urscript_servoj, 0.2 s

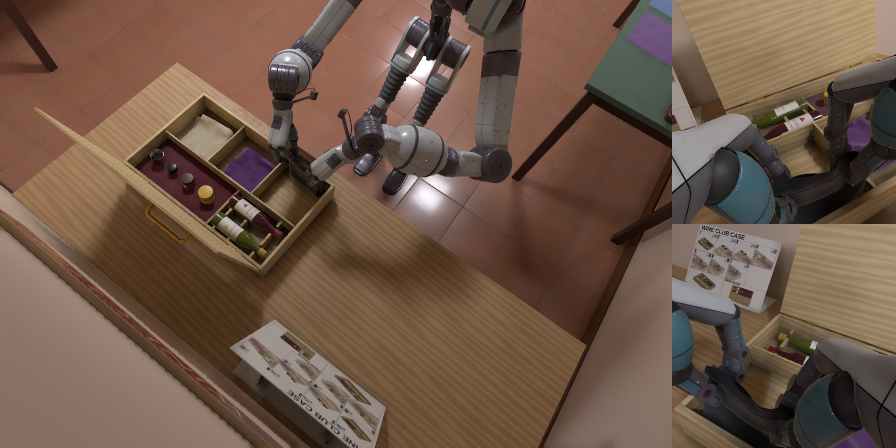R joints 50 19 -17 112 34 -90 31, 721 -90 957, -6 34 -94, 99 10 -3, 0, tips 21 45 155, 30 65 156, 5 65 156. L joints 68 32 -48 110 42 -76 54, 722 6 958, -8 -33 -94, -99 14 3, 0, tips 22 -48 152, 30 -68 153, 6 -69 153. Torso joints 482. Base. Camera 1327 399 2197, -37 -17 -91, -58 81 8
servoj([0.8785, 0.3298, -0.2980, 1.9494, 0.5857, -1.5727, 0.5438]) # right
rq_move(255) # right
set_thumb([0.021, 0.045, 0.155]) # right
set_index([0.030, 0.065, 0.156]) # right
set_middle([0.005, 0.065, 0.156]) # right
servoj([1.1830, 0.5619, -0.8312, 1.9133, 0.7416, -1.3259, 0.9455]) # left
rq_move(255) # left
set_thumb([0.022, -0.048, 0.152]) # left
set_index([0.030, -0.068, 0.153]) # left
set_middle([0.006, -0.069, 0.153]) # left
set_torso([0.482])
set_base([0.000, 0.000, 0.0000])

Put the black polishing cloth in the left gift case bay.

servoj([0.8812, 0.3295, -0.3045, 1.9394, 0.5825, -1.5779, 0.5427]) # right
set_thumb([0.022, 0.064, 0.149]) # right
set_index([0.029, 0.052, 0.151]) # right
set_middle([0.006, 0.059, 0.153]) # right
servoj([1.1814, 0.5590, -0.8320, 1.8976, 0.7477, -1.3225, 0.9373]) # left
set_thumb([0.023, -0.055, 0.149]) # left
set_index([0.030, -0.063, 0.152]) # left
set_middle([0.006, -0.068, 0.153]) # left
